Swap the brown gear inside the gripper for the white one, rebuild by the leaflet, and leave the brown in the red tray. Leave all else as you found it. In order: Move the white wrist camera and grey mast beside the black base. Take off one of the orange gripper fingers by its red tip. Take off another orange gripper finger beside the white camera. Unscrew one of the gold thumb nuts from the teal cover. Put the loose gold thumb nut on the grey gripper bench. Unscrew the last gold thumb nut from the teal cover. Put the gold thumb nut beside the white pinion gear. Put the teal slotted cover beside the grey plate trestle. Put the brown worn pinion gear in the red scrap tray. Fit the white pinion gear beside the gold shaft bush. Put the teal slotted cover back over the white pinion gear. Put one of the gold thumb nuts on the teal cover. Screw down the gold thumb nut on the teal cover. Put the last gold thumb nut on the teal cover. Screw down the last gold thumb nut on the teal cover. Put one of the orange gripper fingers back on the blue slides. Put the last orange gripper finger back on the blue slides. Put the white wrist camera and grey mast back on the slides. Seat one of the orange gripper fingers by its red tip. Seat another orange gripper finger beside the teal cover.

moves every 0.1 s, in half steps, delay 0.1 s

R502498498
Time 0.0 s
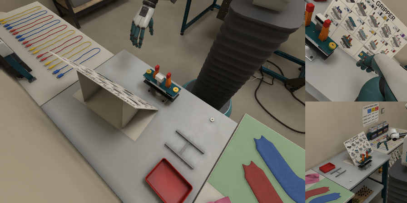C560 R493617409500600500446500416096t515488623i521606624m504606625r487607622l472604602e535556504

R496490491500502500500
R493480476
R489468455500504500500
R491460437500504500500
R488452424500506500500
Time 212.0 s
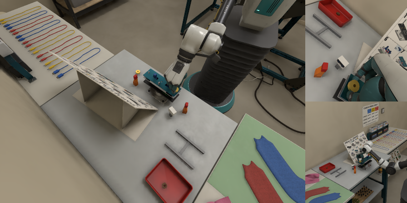C560 R528633344506600502431506427013t515527625i516563626m506545562r490542556l478542551e582625416

R505498503507604504500t500502500
R508498502509606504500i501489497
R508498502508600502500t500498500i500494497m500500501l500500501
R508496502506566501500t500496499i500501497m500500504r500498503l500499501
R507496504502522500500i500502497m500499504r500499506l501498505
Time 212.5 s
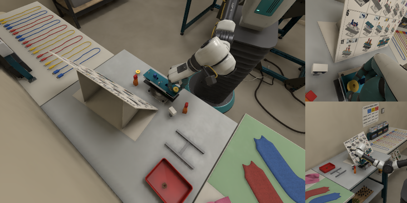C560 R528633345506600502400506505012t515526625i515562626m506545562r490542556l478542551e589614406

R507496504500464500500i500503498m500499507r500499505l500499503
R506496501497422497500i500503499m500499504l501498506
R502498502495394497500t500500501i500502500m500498505r500500502
R500498502493382496500t500502500i500505501m500500505r500500505l501499504
R502498502492376498500t500505500i500506502
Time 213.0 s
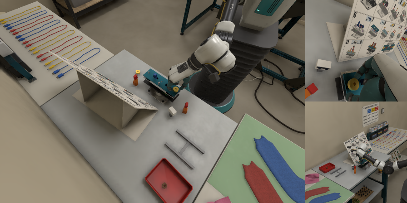C560 R529633345506600503403507476018t515522624i515568623m506543570r490540562l479539557e589620409

R502496500492376498500t500506500
R504494501494408499500
R502494500t501500500i500499500
R504496501500522498500t501504499i501493499m500500499r500500499
R502496498504576501500t500502500i500493500m500500501r499500500
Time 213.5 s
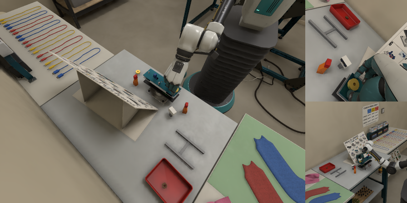C560 R529633345505600503451505413016t515528624i515574625m506544574r490540566l479539559e579625418

R504496499505612503500t500502500i500499500
R504496501507626504500t500507498i500496499m500500499r500500498l500500499
R502496500507624504500t501513496i501490497m500500497r500500497l500500497
R500496502507620504500t501514496i501489497l501500497
R500496500507594506500t503511497i501492498l501500499
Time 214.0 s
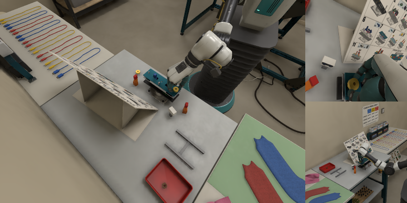C560 R529633345507600502403507476010t513531624i516567624m506544573r490540564l479539558e588620410

Rt503504499i500497500m500500501r500500501l501500501
R500496500500496502500t503496500i500503501m500500502r500500502l500500502
R500496502496444499500t502493501i499504501
R502496502494406499500t502493501i499504501m500500502r500500502l500500502
R502494502494386499500t501495501
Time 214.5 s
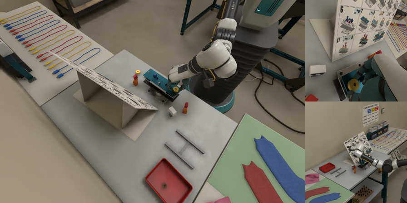C560 R529634345506600502400506502014t514527624i516568625m507544573r490540565l479539558e589615406

R504494501492378498500t501498500i500501500
R502494500493374496500
R502496500493374496500t500501500
R502494502493374496500
R503496503493374496500t500505500i500496500
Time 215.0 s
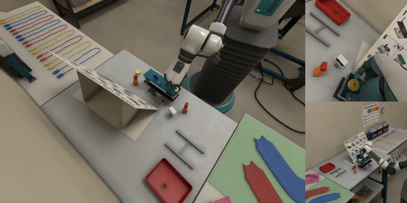C560 R528633345505600503444506418019t515523624i515570625m507544574r490540566l479539560e580625417

R503494503493374496500t500506500
R504494501493390496500i500496500
R502494500495430497500t500501500i500499500
R504496501498486498500t500505499i501494499m500500499r500500499l500500499
R504498501502552498500t500512497i501489497m500500497r500500497l500500497
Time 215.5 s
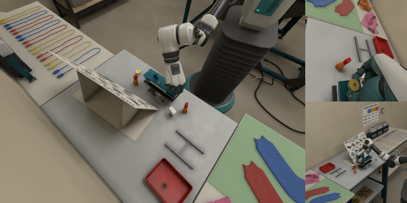C560 R528633345504600503531501405012t516528625i515567625m507544574r490540566l479539560e565615420

R504496501506598501500t501516495i502485495l501500497
R504496501505622503500i502486496m500500497r500500497
R504494501507626504500m500500497r500500497l501501497
R504496501507626504500t503514496m500500497
R502496500507628504500m500500497r500500497
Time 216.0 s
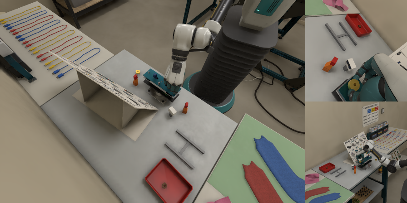C560 R529633345506600502462505408008t514531624i516565625m507544570r490540562l479539556e576625419

R502496502509626504500i501486496m500500497r500500497l500500498
R503496503509626504500
R504496501509620504500m500500497r500501497l500500498
R504494501509610504500
R504494501507574504500m500500497l500501499
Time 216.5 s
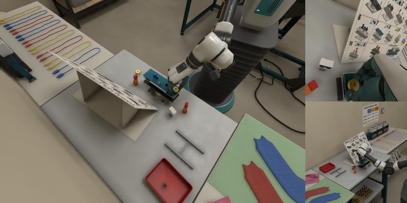C560 R529633345507600502401507486009t516530624i515564625m507544566r490540558l479540553e589618409

R503494503503534503500
Rm500501498r500501499l500501499
hold
hold
Rt500508498i501492498
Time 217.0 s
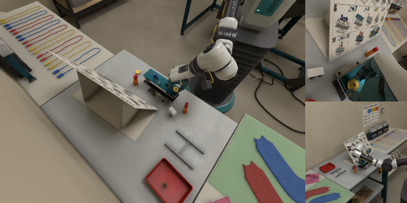C560 R529633345506600502402505519009t516530624i515564625m507545563r490541557l478541551e589611405

R504496501500492500500t500501500i500499500m500499500
R504496501498458500500t500498500i500502500
R502496500495420497500t500496500i500504500
R502496502493392496500t500496500
R500496502493382496500i500502500
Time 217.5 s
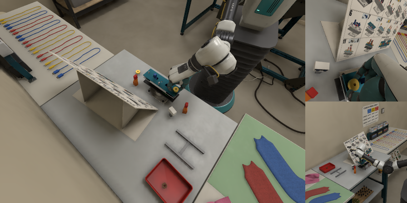C560 R529633345506600503401507485013t516528624i515568625m507544562r490541556l478541551e589616407

R502498502492376498500t500497500m500500503r500499502l500499501
R502498502492376498500m500499506r500499504l501497503
R502496500492374498500t499498500i500501500m499500509l500498505
R502494500493374496500t499502500i500498500m499500509r500500508l501499507
R502494500493372496500t499505500i500496500
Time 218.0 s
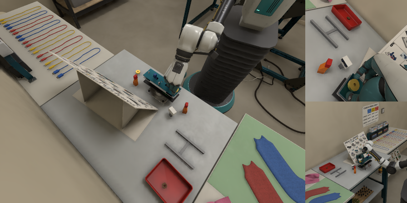C560 R529633345505600503461505408017t516524624i515570625m506543570r490540560l478539555e578625418

R502496502493374494500
R503496503493410494500t500501500i500498500
Rt501504499i501496499
R504496501500522500500t501510497i502490497m500500497r499500497l500501498
R502494500506576501500t501515496i502485496l500500497
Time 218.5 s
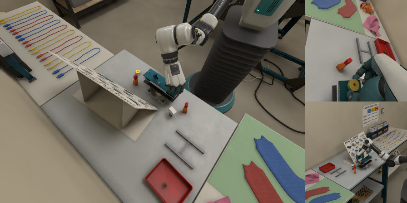C560 R528633345505600503531501405012t515528624i516566625m506543574r490541566l479539559e565615420

R504496501507612504500m500500497
R504496501505624503500m500500497r500500497l501500498
R502496500505626503500t502514496m500500497l501501498
R502496500507628504500m500500497r500500497l501501498
R502496500509628504500m500500497r500500497l500500498
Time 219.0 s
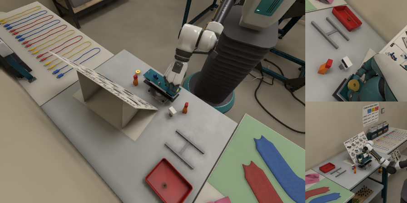C560 R529633345506600502444505417010t514529624i516564625m506543569r490540561l479540555e578625418

R504494501509628504500
R502494500509622504500m500500497r500501497l500500498
R502494500509616504500
R504494501507594504500t501508498i501493498m500500499r500500499
R503496503505554503500t500501500i500499500m500500501r500499501l500500501
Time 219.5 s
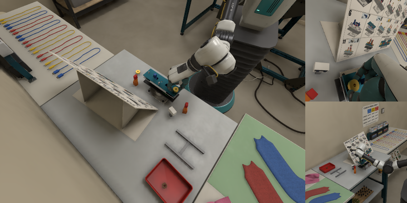C560 R529633345506600502400506503010t515529624i516564625m506543565r490541558l479540552e589616407

R502496502502500502500t500498500i500502500m500500502
R502496502498444500500t500496500i500504500
R502496502495408497500i500503500
R502496502495386497500m500500501r500500501l500500501
R502496500493378496500t501498500i500501500m500500504r500500502l501499503
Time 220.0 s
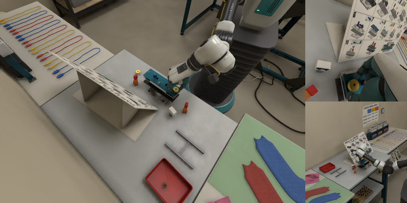C560 R528633345506600503403507478016t514525624i516569625m506543567r490540559l478540553e589618408

R504496501492376498500i500501500m500500506l501499504
R504496501493374496500r500500502
R504496501493374496500m500500502r500500502l500500503
R502496502493374496500t500504500i499496500m500500503r500500505l500500503
R502496502491374496500
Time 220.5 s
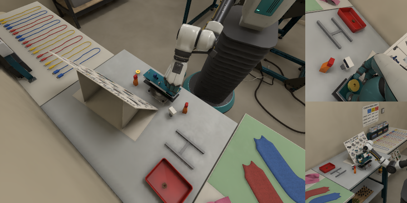C560 R529633345505600504469505405018t515524624i516570625m506543572r490540562l479539558e577625418

R502494502493384494500t500504500i500496500
R502492502495426495500t500499500i500499500
R503494503498480498500t500504499i501495499m500501499r500500499l500500499
R505498503502546500500t500510498i501489497m500500497r500500497l501500497
R506496501505594503500t501515496i502485495
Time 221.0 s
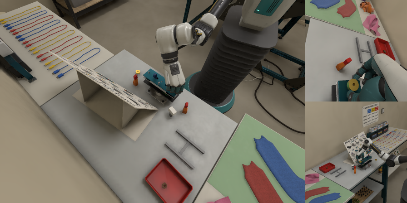C560 R528633345505600503528502404011t515528624i515565625m506543574r490540565l479539559e565615420

R504496501505620503500m500500497r500500497
R502496500505626503500t503513497i502486496m500500497r500500497l501500497
R502496500507626504500m500500497
R502496500507626504500m500500497r500500497
R503496503509626504500m500500497r500500497l500500498
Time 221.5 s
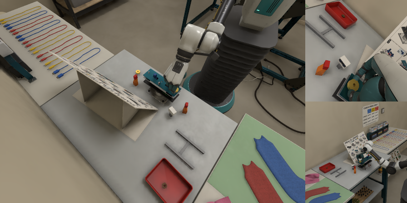C560 R528633345506600502437506423009t514530624i515564625m507543569r490540561l480539555e579625417

R503496503509626504500
R504496501509620504500t503514496m500500497r500501498l500501498
R504496501509612504500t502512497i502488497
R504496501505578503500t501505499i501495499m500500499
R503496503503536503500t500499500i500501500m500500502r500499501l500499501
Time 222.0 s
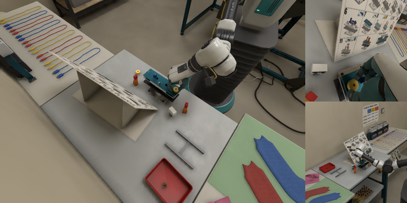C560 R529633345506600502401506510009t515530624i516564625m507544565r491540558l479540553e589615407

R503498503500478500500t501497500i500503500r500499501
R504498501497430497500t501496500i500504500
R504498501495396497500i500503500
R502496502492382498500
R502496502492374498500
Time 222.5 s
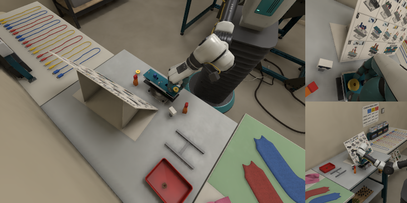C560 R529633345506600503405507471015t515525624i516568625m507544567r491539559l479539554e589619409

R500496502492374498500t500498500m500500503r500500503l500500502
R500496500493374496500i500501500m500500505
R502496500493374496500m500500505l500501504
R504496501493374496500t500505500i499496500m500500505r499501505l500500505
R504494501493374496500t500505500i499496500
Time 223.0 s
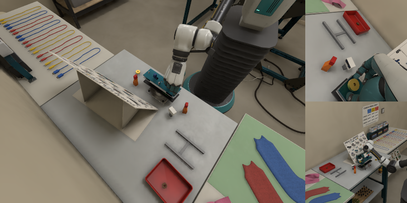C560 R528634345505600504477505403018t515524624i516570625m507543572r491539562l479539557e575624419

R504494501493398494500i500496500
R504492501495444495500t500502500i500497500m499500500
R504494501498508498500t500508498i501492498m500500498r500500499l501501498
R502496500504568501500t501514496i502487496m500500497r500500497
R502496500505608503500t501515495i502486495m500500497l501500497
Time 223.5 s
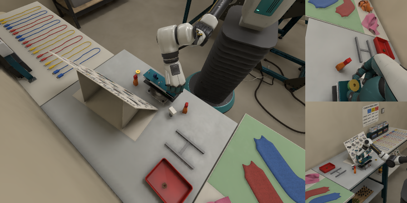C560 R529633345505600503523502403011t515528624i515565625m506543573r490540565l479539559e565616420

R502496500507622504500t502516496i502485496m500500497r500500497l501500497
R502496500507626504500i502486496m500500497r500500497
R502494502507628504500m500500497l501500498
R503494503507628504500m500500497r500500497l500500498
R503496503509628504500
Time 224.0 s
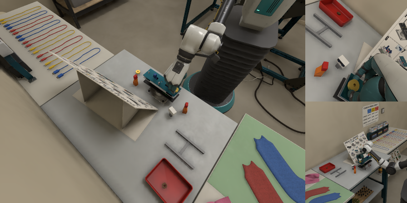C560 R529633345507600502431506428009t514530624i516564625m507543569r490540561l479539555e581625417

R504496501509624504500t504514496m500500497r500501497l500500498
R504496501509620504500
R503496503509602506500m500500497r500501498l500501498
R503494503505560503500
R503496503503524503500t504513496i501488496m500501498r500501499
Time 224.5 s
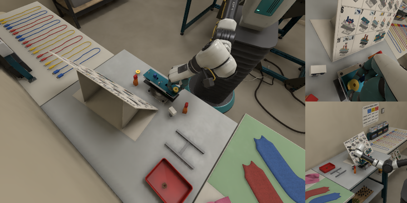C560 R529634345506600502401505514009t514530624i516564625m507543565r490541557l479540552e589614406

Rt503508498i500493498r500501499l500501499
Rt503506499i500495499m500501499r500502499
Rt502505499i501496499
Rt500502500i500498500r500500501
R502496500500496500500t499500500i500500499r500499501l500499501
R502496500498466498500t499497500i500502500
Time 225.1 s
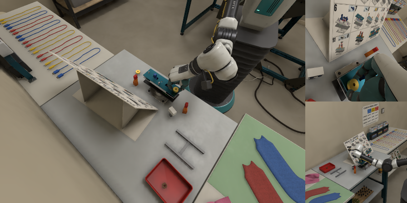C560 R529633345505600503402505519011t516529624i515565625m507545563r490543556l478541551e589611405

R502496500497428497500t500496500i500504500
R502496502495398497500
R502496502493384496500
R502496502493376496500t500498500m500499505r500500503l500500502
R502496500492374498500m500499506r500499504l501500503
